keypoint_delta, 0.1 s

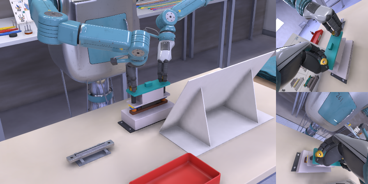R -37 550 1166, 1 100 0, -14 0 99, 23, tips 15 26 124, 24 64 125, 6 64 125. L 78 551 1245, 0 100 1, 5 -1 100, 22, tips 15 -27 124, 25 -64 126, 7 -65 125. Base. Camera 713, -1 44 90, 100 3 0

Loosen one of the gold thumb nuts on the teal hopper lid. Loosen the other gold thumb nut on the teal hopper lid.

R500500500509500518489500478t500512497i499494498m500493497 L501500500488500482516500516t503483496i497510497m499507498 B500500500
